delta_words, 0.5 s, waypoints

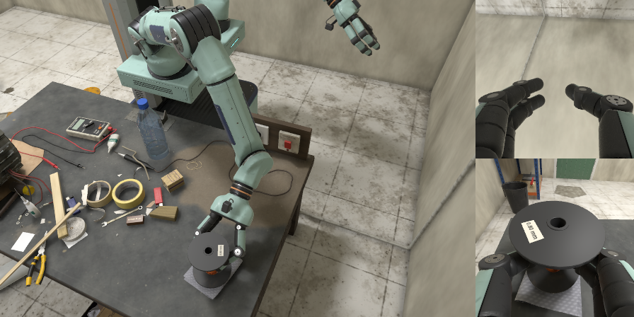R -105 835 386, -42 50 -76, -87 0 49, 27, tips 0 -26 176, 15 22 178, -15 25 178. L 421 633 1038, 62 58 -54, 47 28 84, 34, tips 0 29 177, 15 -27 178, -15 -28 178. Camera 1305, -3 75 66, 100 4 0

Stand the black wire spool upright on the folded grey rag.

R down 10 tipaway 0 close 15t500527489i500479492m500480493 L right 0 close 1t500501500i500499500m500500500
